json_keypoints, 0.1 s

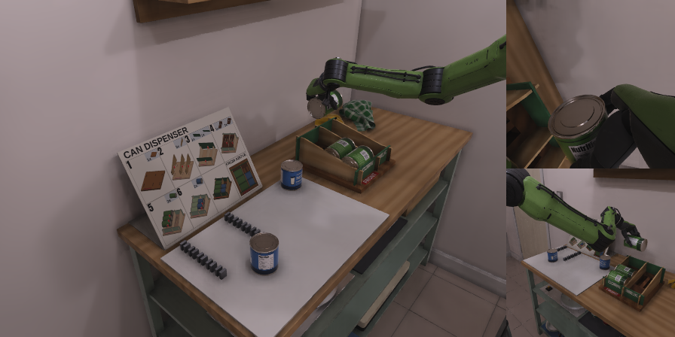R 423 -654 1050, -45 -49 -74, 74 -67 0, 67, tips 17 5 125, 24 87 125, 6 87 125, -10 38 59. Base. Camera 638 595 1541, 3 -86 -52, -100 -2 -2
{"arm": {"points": [477.3, -595.1, 1139.5, 391.1, -625.2, 1050.4, 455.4, -683.4, 1050.1], "thumb": [17.3, 5.2, 124.7], "index": [23.6, 86.7, 125.5], "middle": [6.1, 87.0, 125.2], "ring": [-10.0, 37.9, 58.9]}, "base": [0.0, 0.0, 0.000]}

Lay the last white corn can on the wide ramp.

{"arm": {"points": [477.4, -594.5, 1120.3, 396.7, -629.5, 1031.1, 450.1, -677.8, 1030.8], "thumb": [18.1, 46.5, 116.7], "index": [21.7, 65.3, 123.0], "middle": [5.9, 65.6, 121.0], "ring": [-10.0, 37.8, 58.8]}}
